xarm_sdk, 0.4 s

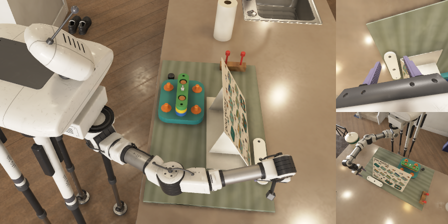R 891 75 106, -8 31 -95, -97 -24 1, 62. Base. Camera 730 -642 1226, -21 62 -76, 95 32 1
arm.set_servo_cartesian([891.0, 74.7, 106.3, 179.6, 18.8, -76.5])
arm.set_gripper_position(477)
base.move(0.0, 0.0, 0.0)

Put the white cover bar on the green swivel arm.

arm.set_servo_cartesian([891.8, 159.2, 86.0, 180.0, 19.9, -76.8])
base.move(0.0, 0.2, 0.0)
